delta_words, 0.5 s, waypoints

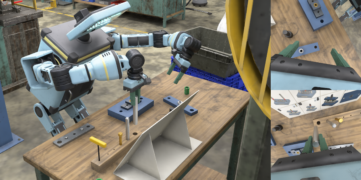R -6 739 1318, 0 100 0, -61 0 -79, 22. L 200 781 1668, -49 86 -11, -22 0 97, 110. Base. Camera 940, 0 46 89, 100 1 0

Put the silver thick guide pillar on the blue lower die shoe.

R right 19 up 3 away 196 tipaway 0 close 22 L up 1 tipaway 0 B500500500
